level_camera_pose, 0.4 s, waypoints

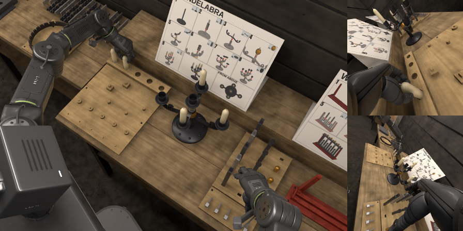R 189 866 221, 0 100 0, -18 0 98, 81, tips 13 -10 103, 18 89 104, 3 89 105, -11 90 102, -24 88 86. L -193 1111 845, 0 100 0, -94 0 35, 18, tips 12 -23 105, 20 -54 106, 5 -54 105, -8 -34 55, -18 -33 50. Base. Camera 1190, 1 89 46, 100 -1 0
R547716305500600500482500598081t500500500i500500500m500500500r500500500l500500500 L452778461500600500406500535018t500500500i500500500m500500500r500500500l500500500 B500500500

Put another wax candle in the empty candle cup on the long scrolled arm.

L452778461500600500407500536000t502482494i499509497m499507497r500500497l501500497
